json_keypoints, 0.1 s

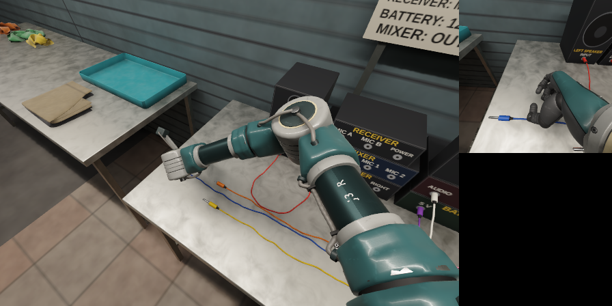R 632 101 81, 41 33 -85, 63 -78 0, 13, tips 17 27 107, 18 67 108, 7 43 74, -10 40 66, -22 39 60. Base. Camera 134 -6 653, 67 -3 -74, -5 -100 0
{"arm": {"points": [582.1, 61.7, 182.5, 621.6, 114.1, 80.7, 642.2, 88.5, 80.8], "thumb": [17.1, 27.2, 106.7], "index": [17.5, 66.6, 107.6], "middle": [6.5, 43.4, 73.7], "ring": [-9.9, 40.0, 66.0], "little": [-21.7, 39.0, 59.7]}, "base": [0.0, 0.0, 0.000]}

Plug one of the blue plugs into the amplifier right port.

{"arm": {"points": [597.2, 99.3, 166.0, 627.8, 157.3, 64.1, 652.5, 134.9, 64.2], "thumb": [17.1, 27.1, 106.7], "index": [17.5, 66.6, 107.5], "middle": [6.6, 44.1, 73.1], "little": [-21.6, 39.0, 59.9]}}
